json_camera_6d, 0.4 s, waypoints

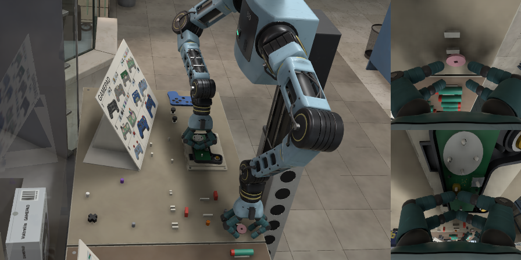R 10 71 1696, -8 96 28, 99 4 15, 2, tips 19 -8 110, 19 10 110, -19 6 108, -19 -6 108. L 140 314 1426, -11 91 41, 99 4 16, 34, tips 19 25 110, 19 -25 109, -19 -25 109, -19 25 110. Base. Camera 1069, 12 -80 -58
{"right": {"position": [0.010, 0.071, 1.696], "rotation": [-0.138, -0.285, 0.948, 0.987, 0.038, 0.155], "gripper": 0.002, "thumb": [0.019, -0.008, 0.110], "index": [0.019, 0.010, 0.110], "middle": [-0.019, 0.006, 0.108], "ring": [-0.019, -0.006, 0.108]}, "left": {"position": [0.140, 0.314, 1.426], "rotation": [-0.131, -0.417, 0.899, 0.985, 0.044, 0.164], "gripper": 0.034, "thumb": [0.019, 0.025, 0.110], "index": [0.019, -0.025, 0.109], "middle": [-0.019, -0.025, 0.109], "ring": [-0.019, 0.025, 0.110]}, "base": [0.000, 0.000, 0.000]}

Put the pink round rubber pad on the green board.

{"right": {"position": [0.009, 0.072, 1.696], "rotation": [-0.137, -0.286, 0.948, 0.987, 0.039, 0.154], "gripper": 0.000, "thumb": [0.019, -0.005, 0.108], "index": [0.019, 0.005, 0.106], "middle": [-0.019, 0.004, 0.106], "ring": [-0.019, -0.004, 0.107]}, "left": {"position": [0.140, 0.315, 1.427], "rotation": [-0.131, -0.418, 0.899, 0.985, 0.045, 0.165], "gripper": 0.027, "thumb": [0.019, 0.020, 0.110], "index": [0.019, -0.019, 0.109], "middle": [-0.019, -0.019, 0.109], "ring": [-0.019, 0.020, 0.110]}, "base": [0.000, 0.000, 0.000]}
